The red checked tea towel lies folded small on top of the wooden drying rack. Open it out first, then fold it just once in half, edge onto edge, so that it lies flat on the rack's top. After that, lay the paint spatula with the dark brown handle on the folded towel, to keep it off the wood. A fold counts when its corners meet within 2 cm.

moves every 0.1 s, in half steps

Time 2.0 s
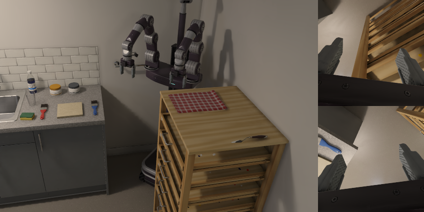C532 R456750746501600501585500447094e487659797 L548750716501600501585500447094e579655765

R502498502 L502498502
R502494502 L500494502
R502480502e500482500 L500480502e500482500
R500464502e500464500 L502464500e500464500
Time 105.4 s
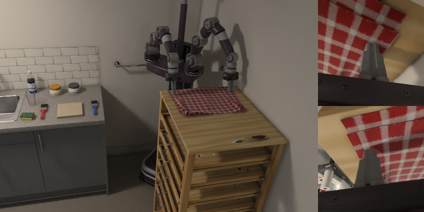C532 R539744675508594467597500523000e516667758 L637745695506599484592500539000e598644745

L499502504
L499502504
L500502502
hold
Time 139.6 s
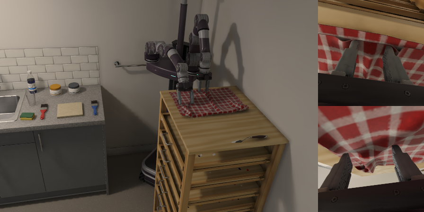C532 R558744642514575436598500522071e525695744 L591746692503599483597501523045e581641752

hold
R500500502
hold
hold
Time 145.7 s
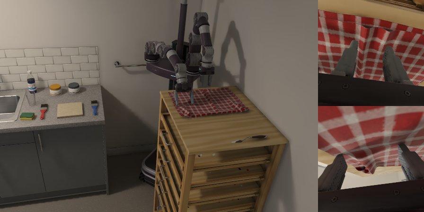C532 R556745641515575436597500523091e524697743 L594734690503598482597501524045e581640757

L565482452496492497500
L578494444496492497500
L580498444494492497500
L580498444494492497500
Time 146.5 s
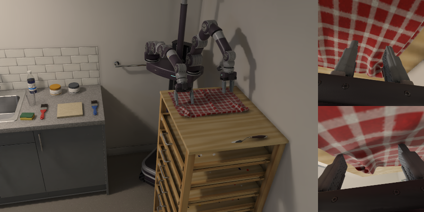C532 R556745641515575436597500523091e524696744 L626732667507597478594501534045e594646736

L578498446493492495503
L567498454495492495500
L555496463494494497500
L533498480
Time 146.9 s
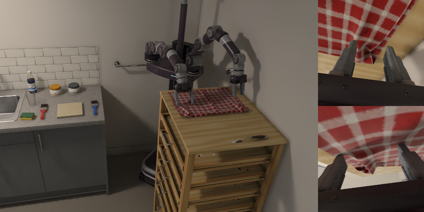C532 R556745641515575436597500523091e524696744 L641732655510596475592500539048e602653727

hold
L500498502
hold
hold
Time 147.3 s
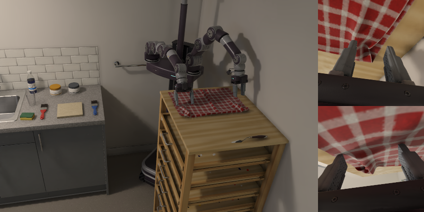C532 R556745641515575436597500523091e524696744 L642732655511596475592500539048e603653726

L484508502501500490482
L466516501502500482460
L451522502505502476476
L447528501505502474494
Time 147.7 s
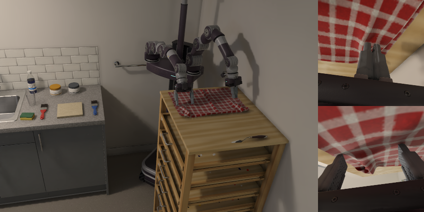C532 R556745641515575436597500523091e524696744 L634736655524594477592486538000e597652726

L464534497505502480500
L485536494502502488500
L503530490501500496500
L514518488
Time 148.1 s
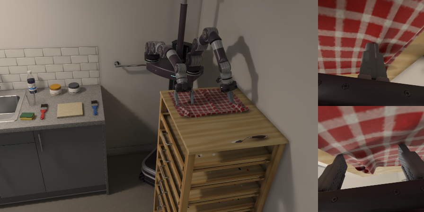C532 R556745641515575436597500523091e524696744 L632744652531593479590479537000e594655722

L520508485498500500500
L522500485
L524498485496500497500
L524496483
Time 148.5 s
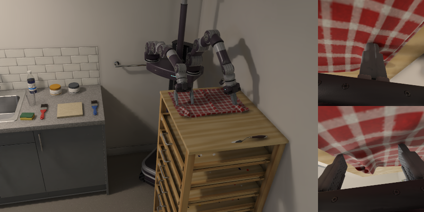C532 R556745641515575436597500523091e524696744 L637745648531592477590478537000e597657719

L524496483496502499500
L522496485496502499500
L524498485
L524498485496500497500
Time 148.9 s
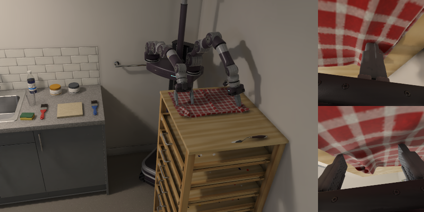C532 R556745641515575436597500523091e524696744 L643744644531592476591479537000e600660716

L522496483
L522496483
L522498483498500500500
L522498483496500497500
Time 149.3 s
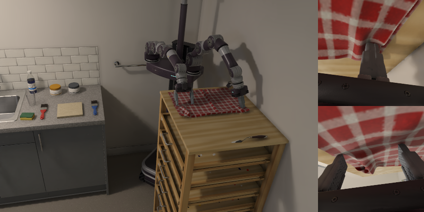C532 R556745641515575436597500523091e524696744 L648744640532591474590479537000e603664713

L524496483496502497500
L522496483
L522498483498500500500
L522498483496500499500
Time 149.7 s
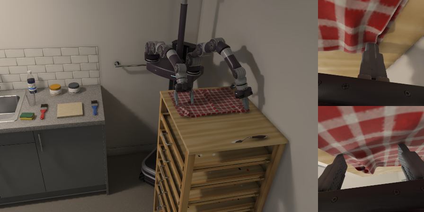C532 R556745641515575436597500523091e524696744 L653744635532591473591479537000e605668710

L522496483
L520494483496500497500
L514484484
L508470489
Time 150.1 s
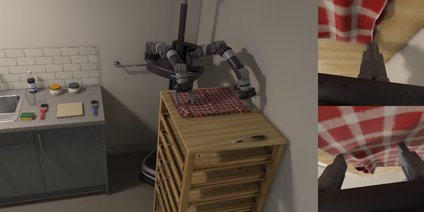C532 R556745641515575436597500523091e524696744 L657742631533590471590479537000e608672708

L499456496
L489452505500500502511
L470456526499500508500
L453466550498500512511
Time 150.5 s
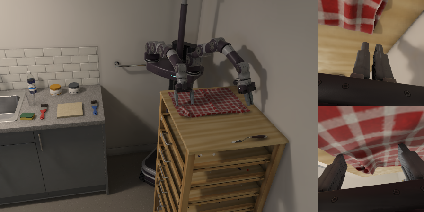C532 R556745641515576436597500523091e524696744 L653733634530591471591482537022e606668711

L443472565500500514500
L438476569500500514506
L445482561500500514500
L459486547503500510500
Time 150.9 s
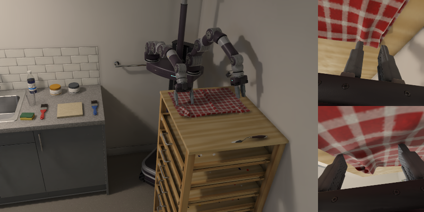C532 R556745641515575436597500523091e524696744 L642729645522593470592490537028e600655722

L478492525503500506500
L492496511
hold
hold
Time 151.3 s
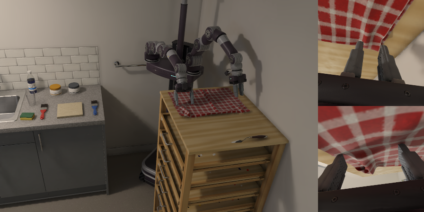C532 R556745641515575436597500523091e524696744 L640728648520594471592492537028e599653725

hold
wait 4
R497480510 L490498499498502502500
R496462516500500500497 L475498493497504506496
R494454533502500500500 L451500489497508508500
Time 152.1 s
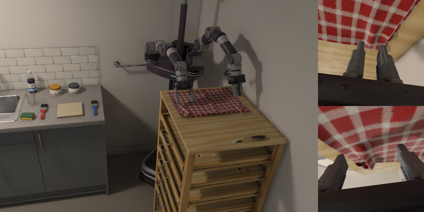C532 R555740643515576436597500523088e524692745 L636729646517594470593495535024e599653725

R489462555506500501496 L431502487497514510492
R484476573508500501500 L415502487497518510500
R483490584512502502496 L407504486495520509494
R482498586512502502500 L407506486494520511500
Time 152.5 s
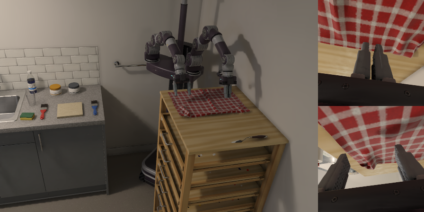C532 R552737658514579441598500522080e521674754 L618730642506594465597502523010e594652724

R482500586512500502496 L405506483496520512490
R485502585514500502500 L405508485497520510500
R486504577512500504500 L405508487497520510500
R488510559508500503500 L403508489498520512500
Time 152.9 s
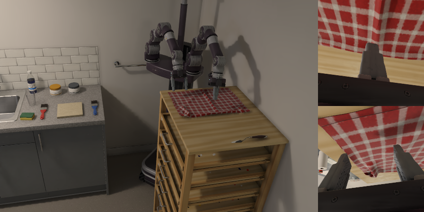C532 R549737673512583446598500522076e519662764 L600732639496593464599508510000e589652723

R491518539506500501500 L404510491498522512500
R493522521 L406512494498522514500
R494526511 L412512496500522514500
R497522508502500500500 L426510498501518510500
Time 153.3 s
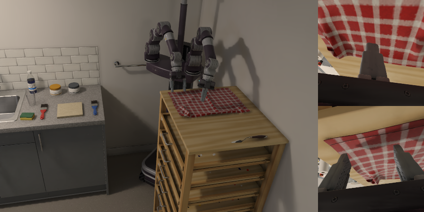C532 R547742678512585448598500522076e518661766 L580735637482592465598517495000e584654720

R497516506 L445506501499514508500
L469502504
R499500506
hold
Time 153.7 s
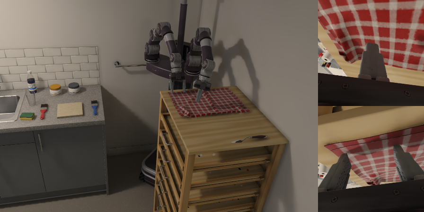C532 R547744678512585449598500522076e518662765 L573736636477591466597520489000e582655719

hold
hold
hold
hold
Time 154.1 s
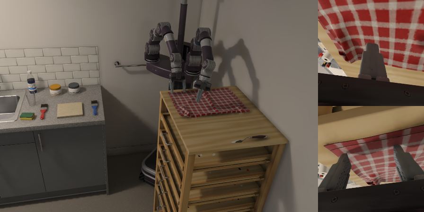C532 R547744678512585449598500522076e518662765 L573736636477591466597521489000e582655719

R499500504
R499502504
R500502502
hold
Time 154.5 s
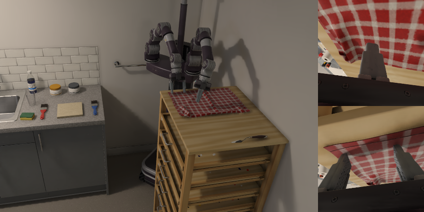C532 R547745678512585449598500522076e518662765 L573736636477591466597521489000e582655719

R500500502500500500497
R500500502
R500502502
hold
hold
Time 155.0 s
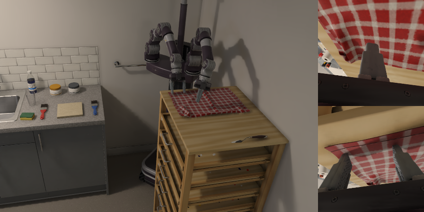C532 R547745678512585449598500522073e519663764 L573736636477591466597521489000e582655719

hold
R500500502500500500503
hold
R499500504500500500497
hold
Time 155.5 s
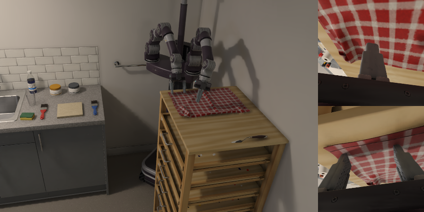C532 R547745677512585449598500522074e519663764 L573736636477591466597521489000e582655719

hold
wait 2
L482506502
R499502504 L464516499500502500500
R498502502500500498503 L456524498
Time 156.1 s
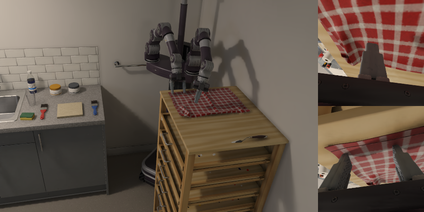C532 R547745677511585448598500522073e519663764 L569738636477591467597520488000e581656718

L458524494
R499502504 L467522490500500502500
R499502504500500500497 L476520483
L481512479498500502500
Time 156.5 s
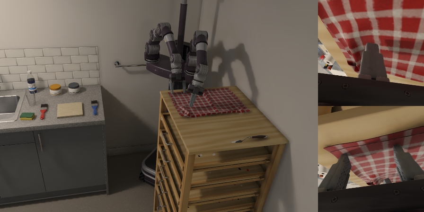C532 R547745677512585448598500522076e519663764 L563743634476591467597521488000e578659714

L483502476496500501500
L485498476494500501500
L483496476
L483496476496500499500
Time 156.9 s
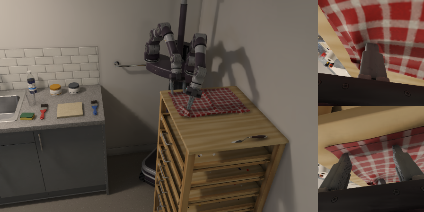C532 R547745677512585448598500522073e519663764 L559744627476590464597521487000e576663710

L483498476496500499500
R499502504500500500503 L485498476494500501500
L485496476494500501500
R499502504500500498497 L483496476
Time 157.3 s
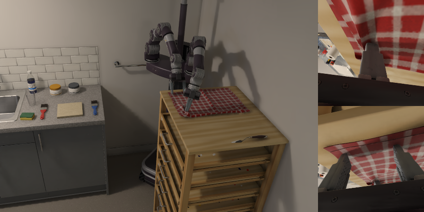C532 R547745677512585448598500522076e519663765 L556744621476589462597521487000e575666707

L483496476496500501500
L483496476
L483498476496500501500
L483498476496500499500
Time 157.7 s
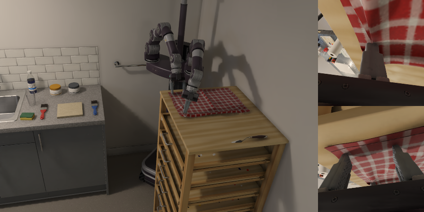C532 R547745677512585448598500522073e518663765 L552744615475588460597521486000e573670703

L485496476496500499500
R499502504500500500503 L483496476496500501500
L483498476496498501500
L483498476
